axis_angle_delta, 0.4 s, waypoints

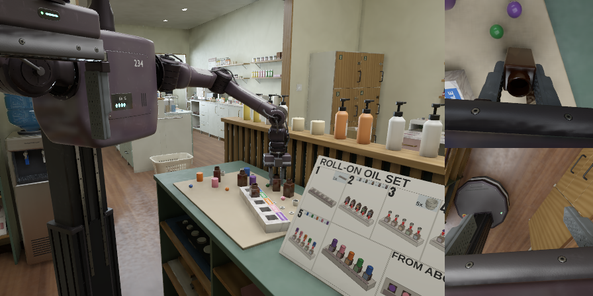R 402 -400 427, 0 0 -100, 0 -100 0, 110. L 371 587 52, 0 0 -100, 91 41 0, 34. Base. Camera 666 -571 478, -42 88 -23, 90 43 -1

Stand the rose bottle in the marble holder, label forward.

right position: 0.0 0.0 0.0; rotation: 0.63 -0.78 -0.03 0.1
left position: 0.3 -3.2 5.2; rotation: 0.33 0.31 0.89 0.6; gripper: 2.3
base: 0.0 0.0 -0.1
